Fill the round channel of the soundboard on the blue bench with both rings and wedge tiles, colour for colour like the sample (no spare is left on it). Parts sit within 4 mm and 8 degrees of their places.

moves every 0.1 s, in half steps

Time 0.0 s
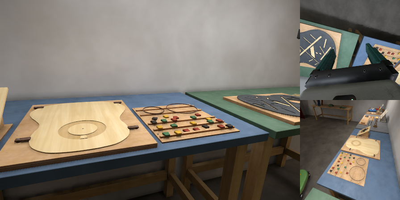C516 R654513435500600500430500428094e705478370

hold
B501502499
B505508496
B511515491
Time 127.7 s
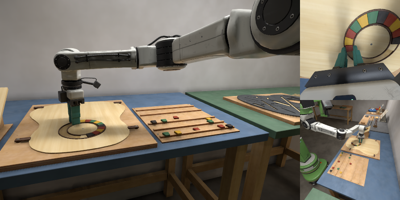C516 R435576416500600501563501423022e520509403

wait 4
R501502502
hold
hold
R501502502500500500515
R501502502500500500512
hold
hold
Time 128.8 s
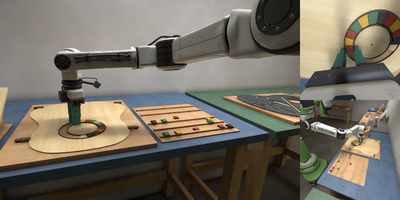C516 R435576416499600501563501423033e520509403

hold
hold
R500496500
R500486500e500486503
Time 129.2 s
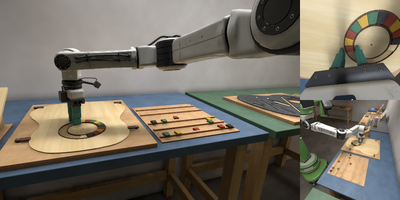C516 R435576416500600501564501423034e520509403

R510476502500502500500
R529470507500506500500
R554472512500510500500
R580474514500510500500
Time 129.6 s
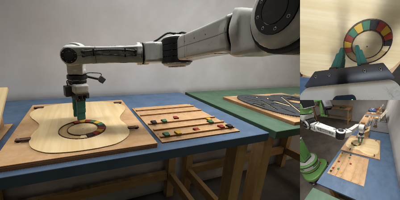C516 R441570417500600501560501420034e527506407

R599480518500510500500e598490530
R614484524500510500500
R621490526499508498500
R620496527499508498500e616502507
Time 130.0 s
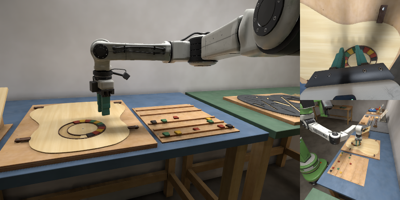C516 R465567422499600501555501416034e550506412

R620500527499510498500e615498500
R624498526499510498500e614498493
R624500523499510498500e615502484
R621504526499510498500e611502477
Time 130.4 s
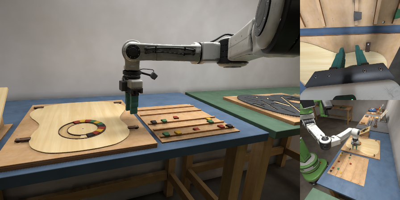C516 R487567427500600501549501413034e575506410

R614510524499510498500e597504473
R602512521499510498500e583504472
R584514516499508498500e570506472
R566516510500508500500e553508476
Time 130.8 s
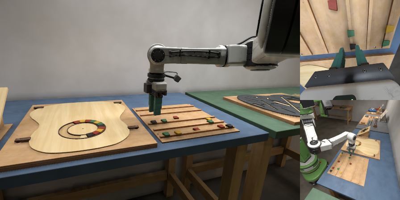C516 R513569432500600500542500409034e594507404

R548516507500510500500e539508481
R528514505500510500500
R514512501499508498500
R506508500
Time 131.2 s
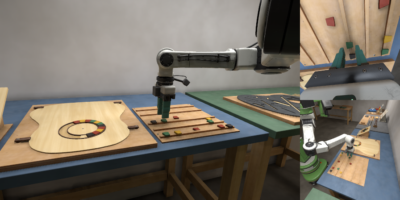C516 R520573433500600500536500407034e599509402

hold
hold
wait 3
R499498498
hold
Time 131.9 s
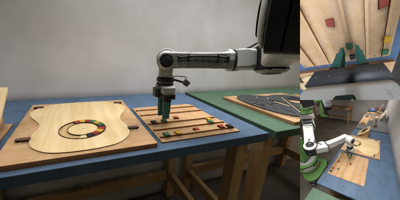C516 R520573434500600500536500407034e599509402

hold
hold
R500514500
R500524500500498500500
R500522500
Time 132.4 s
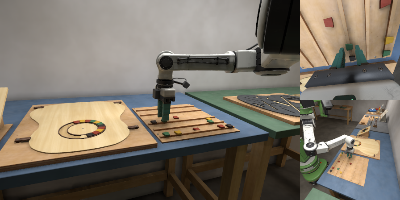C516 R520576433500600500536500407034e599510401

R500512500
R500506500
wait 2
R500500500500500500479
hold
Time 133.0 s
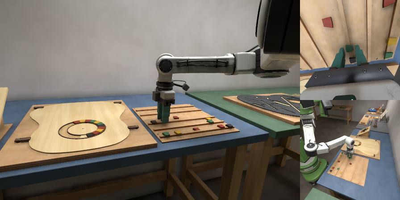C516 R520577434500600500536500407034e599511401

hold
hold
hold
hold
